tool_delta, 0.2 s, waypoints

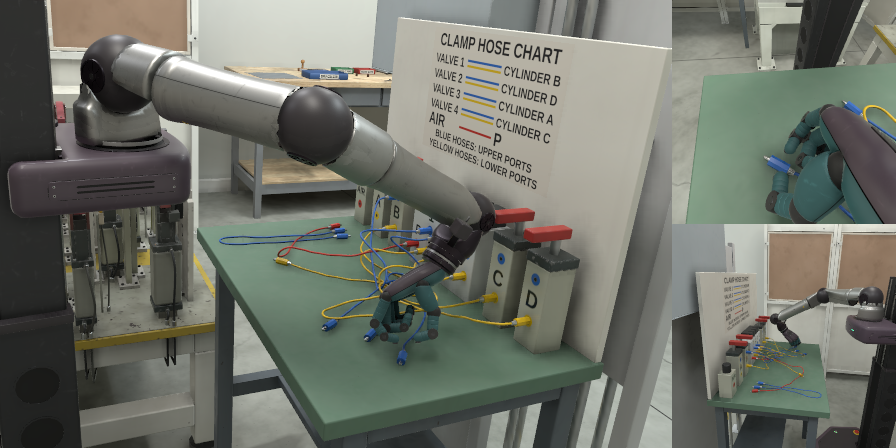R 147 506 890, 8 87 -49, -99 14 8, 11, tips 17 28 107, 17 66 108, 6 43 74, -10 40 66, -21 39 59. Base. Camera 1393, 2 33 94, 100 -7 0

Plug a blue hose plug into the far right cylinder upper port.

R499504510503501495500t500500499i500499499m500500500r500500500l500500500 B500500500
